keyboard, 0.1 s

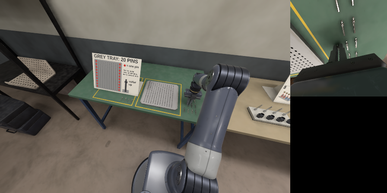R 345 648 474, -4 98 -18, 97 0 -24, 7. Base. Camera 665, 0 77 64, 100 0 0

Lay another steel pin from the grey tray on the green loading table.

> z9
